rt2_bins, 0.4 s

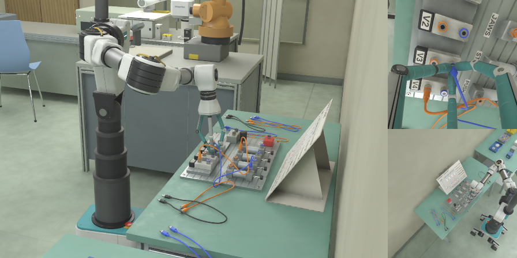R 469 -161 72, 12 -6 -99, 92 -35 14, 5, tips 0 -7 197, 8 6 198, -9 5 198. Base. Camera 688 -1800 787, -16 92 -36, 98 19 3

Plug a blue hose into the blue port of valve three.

0 129 128 135 128 127 128 240 128 110 134 149 141 137 106 141 138 128 128 128
